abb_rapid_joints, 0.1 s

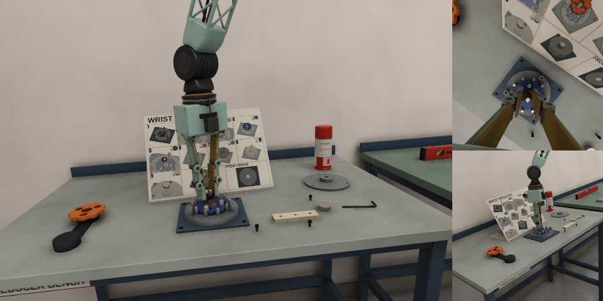R joints 44 40 110 0 30 -163, 555 -499 78, 0 0 -100, -87 -50 0, 26. Torso joints 153. Base. Camera 548 222 367, -7 -97 -25, -99 9 -6
MoveAbsJ [43.6,39.9,110.2,-0.1,30.0,-163.2], vmax, fine, tool0;
g_MoveTo 26.5;
Set_torso [153.3];
Set_base [0.0,0.0,0.0];

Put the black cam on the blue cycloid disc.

MoveAbsJ [43.6,40.3,110.3,-0.1,29.5,-163.2], vmax, fine, tool0;
g_MoveTo 0.0;
Set_base [-0.2,0.0,0.0];
